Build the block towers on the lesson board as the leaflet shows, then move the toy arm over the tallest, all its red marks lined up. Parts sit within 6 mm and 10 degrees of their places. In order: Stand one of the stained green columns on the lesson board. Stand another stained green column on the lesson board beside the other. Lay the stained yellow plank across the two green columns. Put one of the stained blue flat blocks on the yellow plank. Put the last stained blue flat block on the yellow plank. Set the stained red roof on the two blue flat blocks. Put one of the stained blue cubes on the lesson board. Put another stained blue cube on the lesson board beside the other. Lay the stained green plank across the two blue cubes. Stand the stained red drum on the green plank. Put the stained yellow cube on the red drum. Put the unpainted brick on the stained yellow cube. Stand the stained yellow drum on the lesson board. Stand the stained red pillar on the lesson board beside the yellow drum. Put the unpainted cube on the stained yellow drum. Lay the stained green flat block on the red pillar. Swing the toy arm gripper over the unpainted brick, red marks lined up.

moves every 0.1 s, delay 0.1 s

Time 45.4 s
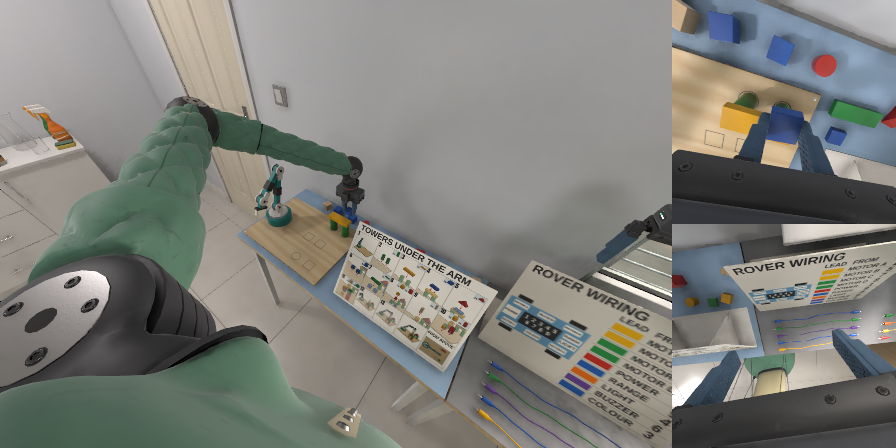C544 R641593311500600500583499445110e684571197 L511668441500600500581500442034e406554396 E533544

L476497501500504500500
L488498499
hold
hold
L501498499
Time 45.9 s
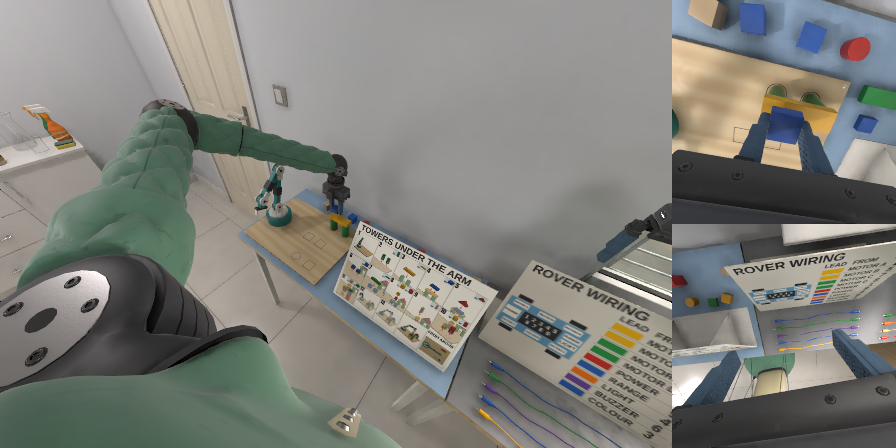C544 R641593311501600500583499445110e685571198 L500667443500600500577499437034e397555392 E533544

hold
hold
hold
L501497499
hold
hold
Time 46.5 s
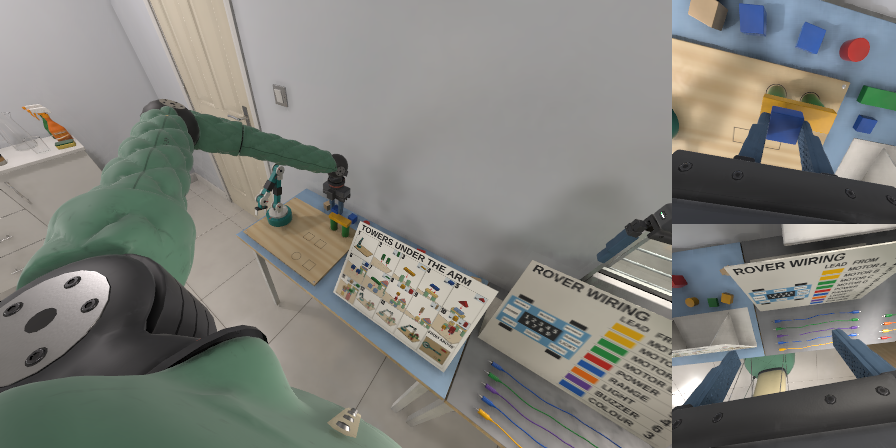C544 R641593311501600500583499445110e684571198 L500667443500600500577499437034e397555392 E533544

hold
L498508496501501500500e510504504
L498516495e512505505
L499515496
L500510499
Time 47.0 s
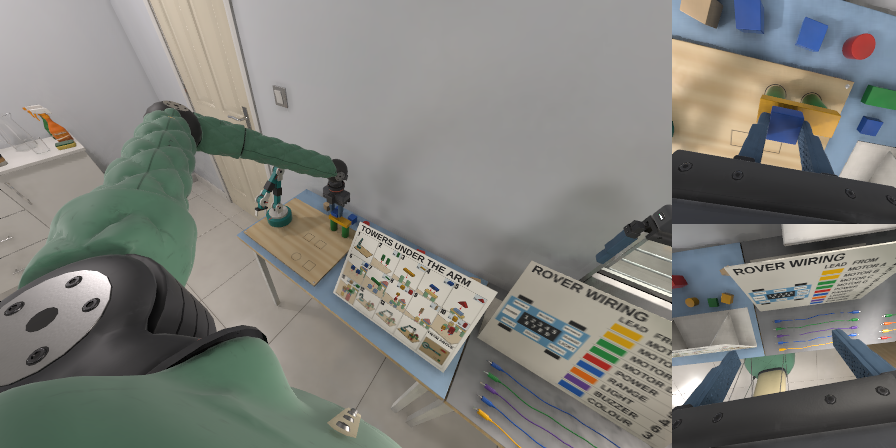C544 R641593311501600500583499445110e684571197 L500672442500600500577500436034e398555393 E533544

hold
L499501499500500500518
hold
hold
hold
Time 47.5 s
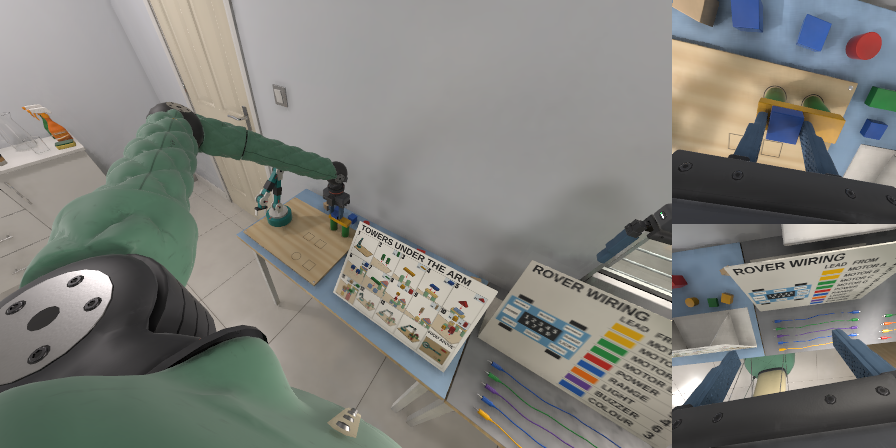C544 R641593311500600500583499445110e684571197 L500674442500600500577500436050e399557393 E533544

L500496499
L500488499
L500479498
L504474493499499501500
L511475487497500503500
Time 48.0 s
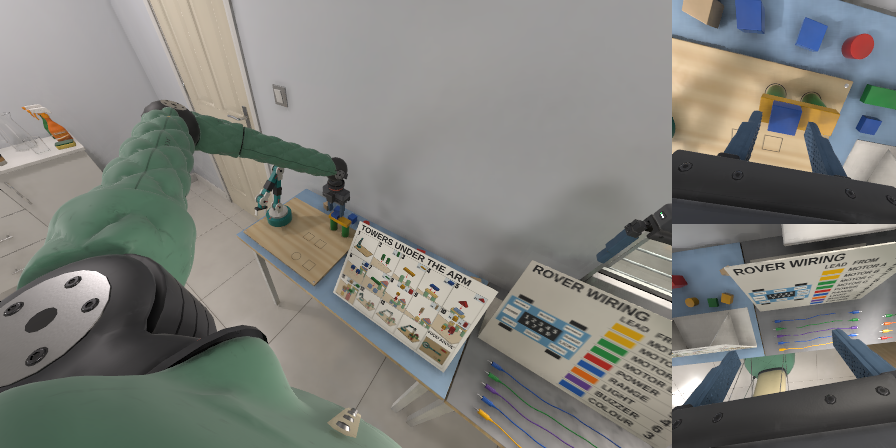C544 R641593311500600500583499445110e684571197 L500668441500600500577500436052e397555392 E533544

L521483478494500505500e529493511
L530493470491500507509
L534501467489500509500
L535508464488500510500
L533516465489499509500e558513515
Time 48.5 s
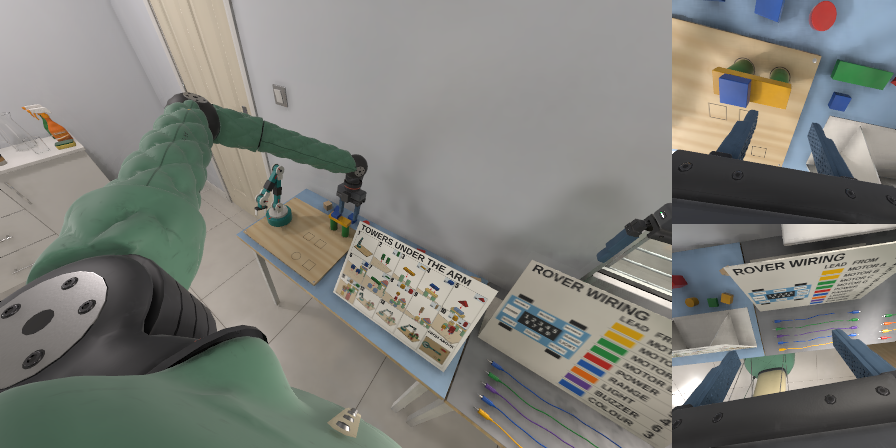C544 R641593312500600500583499445110e684571198 L513664428488598485577500436061e409552397 E533544

L531523466489499509500e559517512
L529526468489499509500e558524509
L527528470489500508500e556528506
L520531476491500507500e549529503
L514531483493500505500
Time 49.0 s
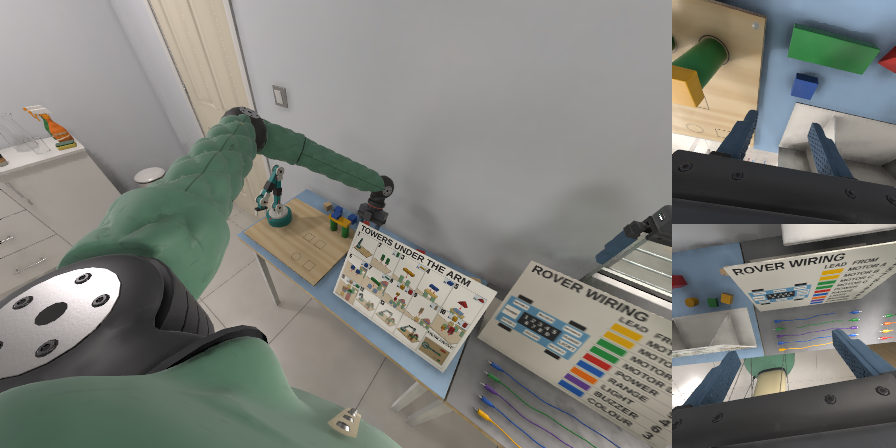C544 R641594311500600500583499445110e684571197 L529678410472590466578500437061e436561402 E533544

L507526490496500503500
L501518495
L499509498
hold
hold
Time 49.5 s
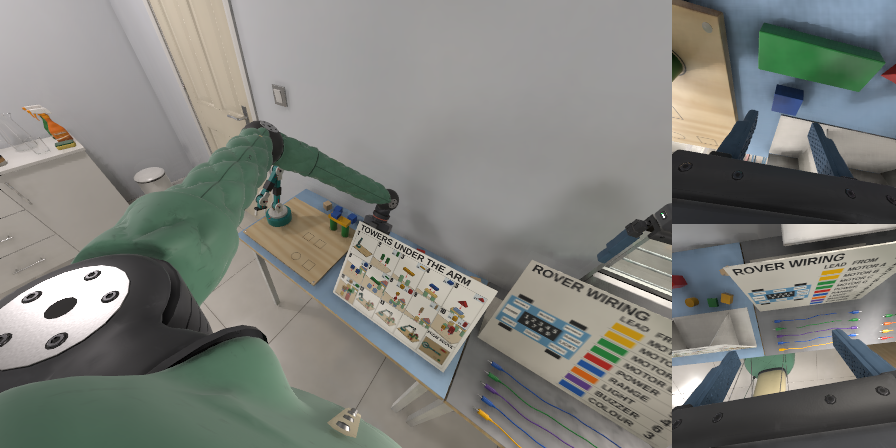C544 R641593311500600500583500445110e684571197 L532689406468587461578500437061e446570402 E533544

hold
L499499500
hold
L498499500
L497500501
hold
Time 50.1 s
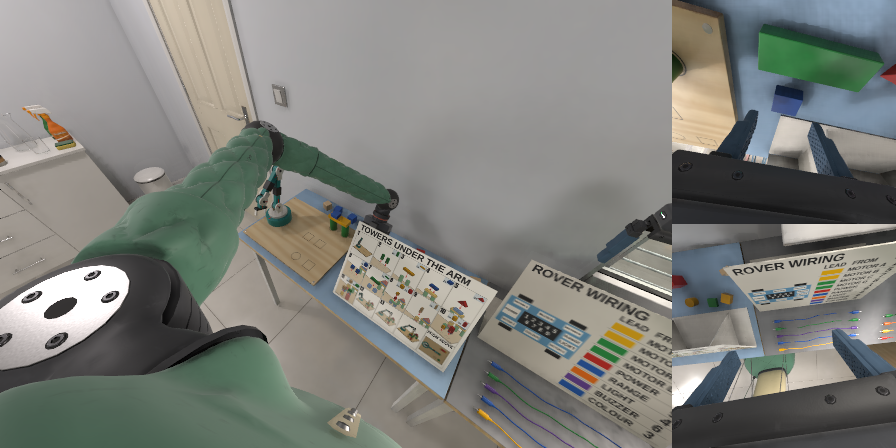C544 R641593311500600500583500445110e684571197 L532689407469587461578500437061e446570402 E533544

hold
hold
L500505499
L500511499
L499514498
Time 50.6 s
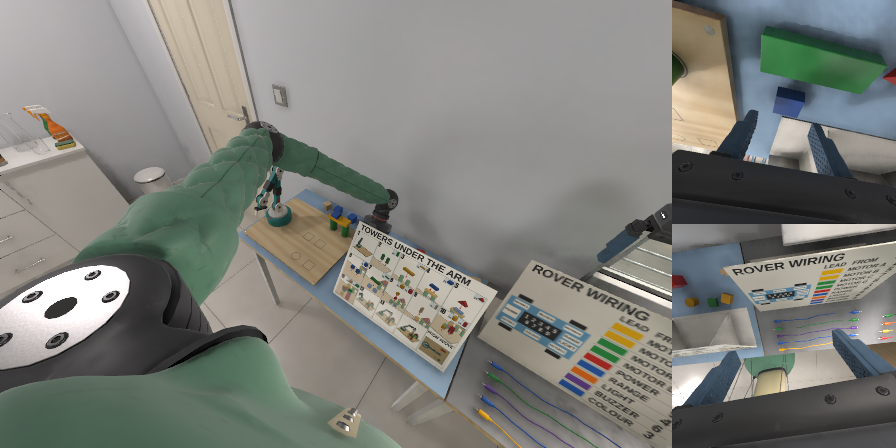C544 R641593311500600500583500445110e684571197 L532690407469587461578500437061e446571402 E533544

L499514498e513512498
L499512499e513510498
L499507500
L499503499
hold
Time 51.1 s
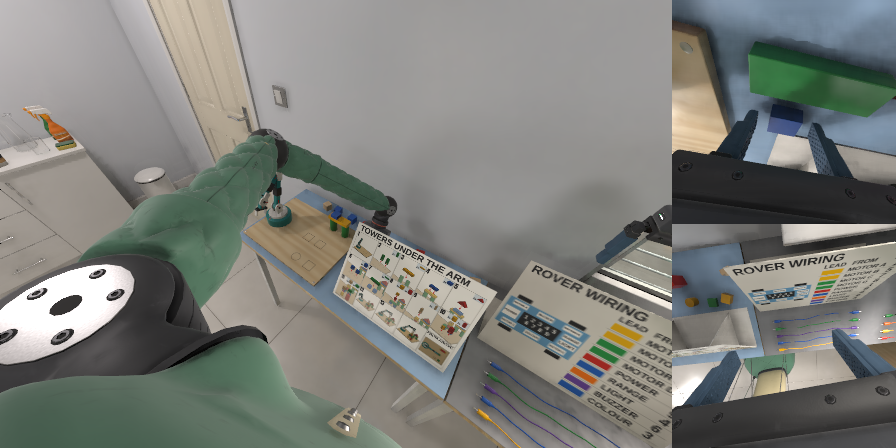C544 R641594311500600500583500445110e684571197 L532698407469587461578500437061e449575401 E533544

L499499499500500499463
hold
hold
hold
hold
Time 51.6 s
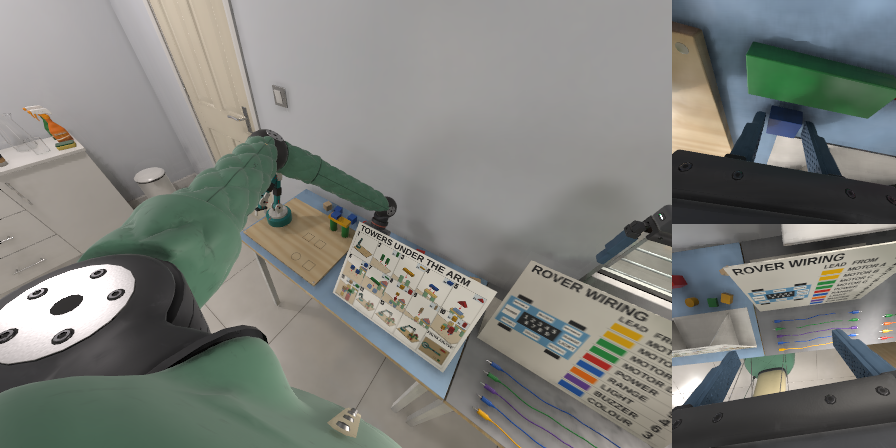C544 R641594311500600500583500445110e684571197 L532698406469587461578500437034e448576401 E533544

hold
L499497500
L498487501
L498477502500499500500
L496471504500494500500
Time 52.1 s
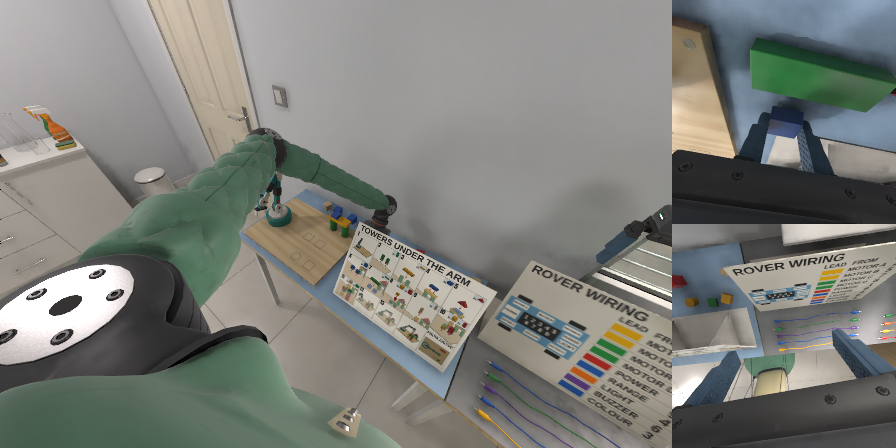C544 R641594311500600500583500445110e684571197 L532695407469587461578500437034e447575401 E533544

L494472507500489500500e490491501
L491479509499485500500e488493500
L489483511499482500500
L488485510500481500500
L488485509500481500500
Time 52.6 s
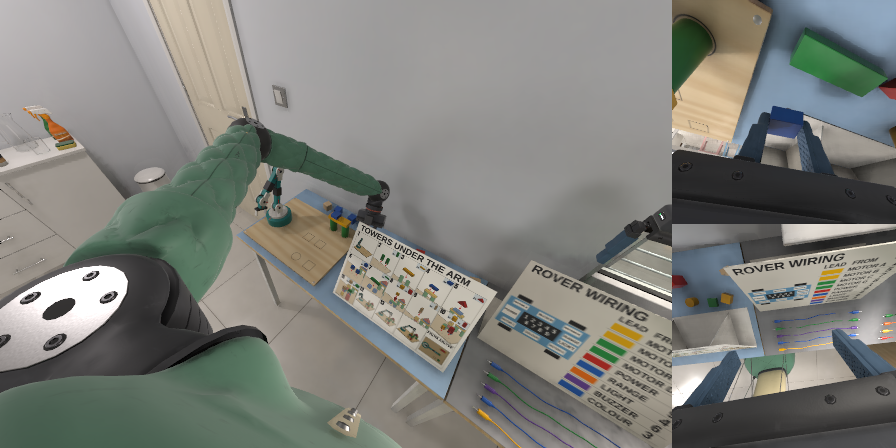C544 R641594311500600500583500445110e684571197 L528683411480587454591500459034e438568402 E533544

L489484509500482500500
L489484510500482500500e484498498
L490484511500481500500e485497498
L491484511500481499500e486497498
L490483511500481499500
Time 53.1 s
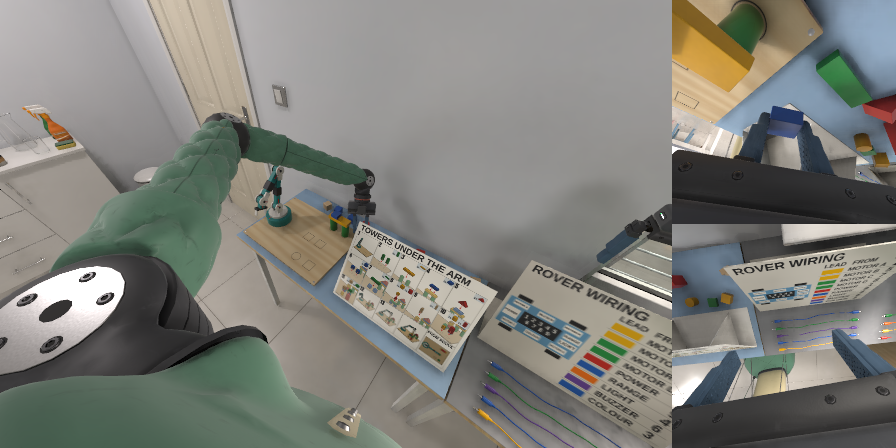C544 R641593311500600500583500445110e684571197 L523675417496587451600500493034e424565400 E533544

L488484510500481500500
L488484510499481500500
L489484511500482500500
L489485511500481500500
L490488511500481500500e487497496
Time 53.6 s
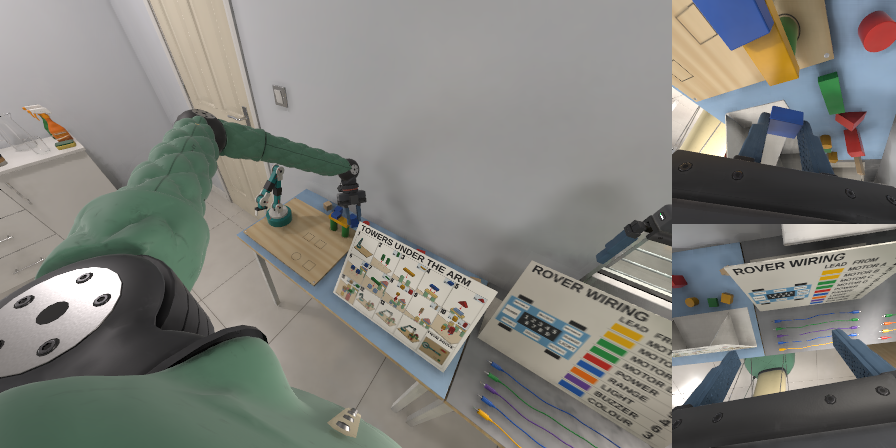C544 R641593311500600500583499445110e684571197 L518667424514587452596500528034e410562397 E533544

L489491512500481500500e486497495
L488494512500482500500e487499495
L488497512500482499500e489502496
L488499512500481499500
L488500512500481500500
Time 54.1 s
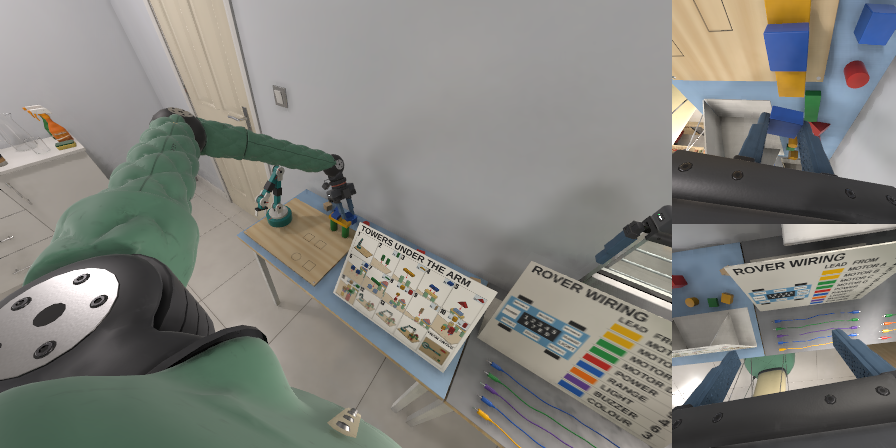C544 R641594311500600500583499445110e684571197 L512665431530586460580500560034e399559393 E533544

L489500512500484500500
L491501510501488500500
L494501506501492500500
L498500502
hold
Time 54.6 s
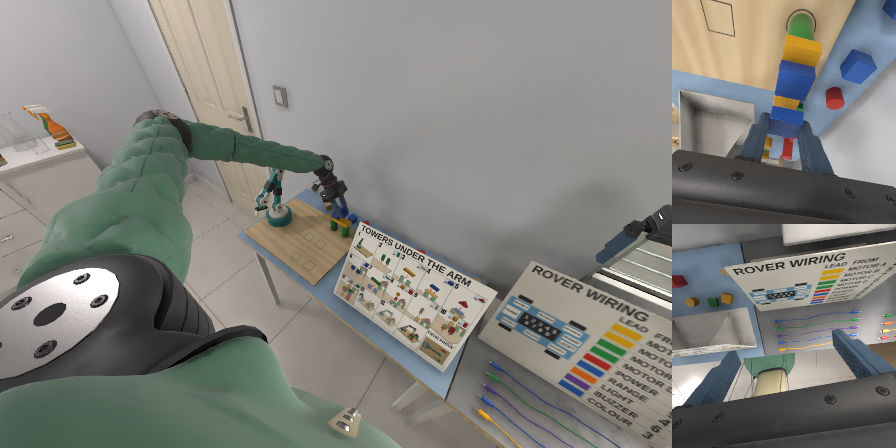C544 R641594311501600500583499445110e685571197 L507666436539587468564500577034e392560390 E533544

L500498499
L500498499500499500500
hold
L499498499500500500500
L499500499
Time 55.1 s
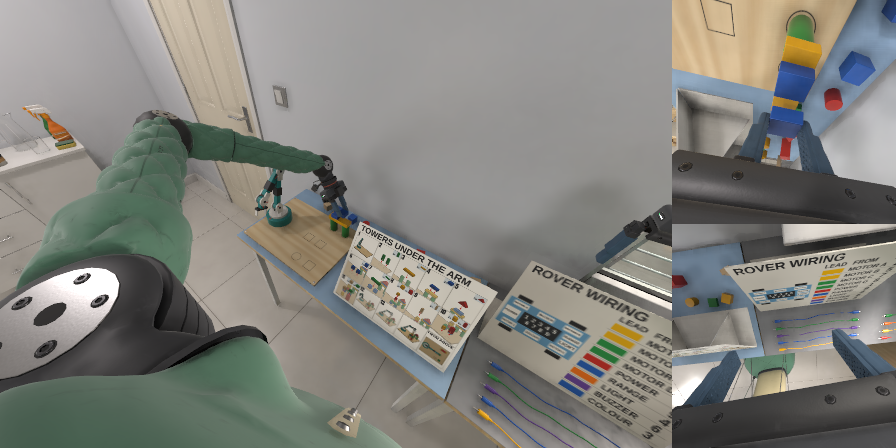C544 R641594311500600500583499445110e684571197 L507666436539587469563500578034e391560390 E533544

L501508498
L501516497
L500516497e514508506
L500509499
hold
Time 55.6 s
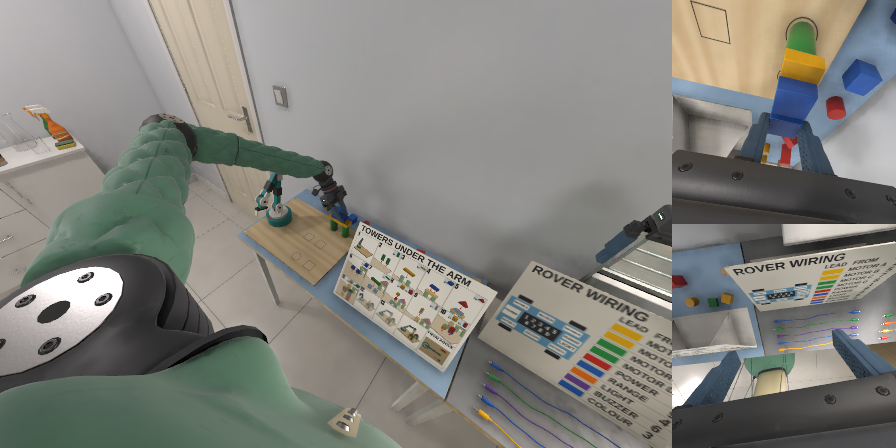C544 R641594311500600500583499445110e684572197 L507673436539586468563500577034e393562390 E533544

L500500498500500500518
hold
L500498499
hold
L500496499
